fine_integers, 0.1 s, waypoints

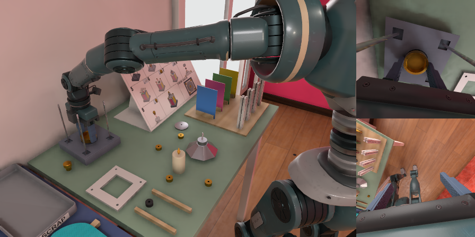R 357 -215 383, 0 0 -100, 0 -100 0, 110. L 336 692 41, 0 0 -100, -72 -69 0, 52. Base. Camera -458 493 614, 82 -12 -55, -15 -99 0
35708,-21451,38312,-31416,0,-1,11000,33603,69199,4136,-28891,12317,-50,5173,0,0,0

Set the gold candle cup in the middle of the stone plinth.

35728,-21465,38251,-31415,1,0,11000,33586,69102,3952,-28966,12201,-13,3961,-2,5,-2
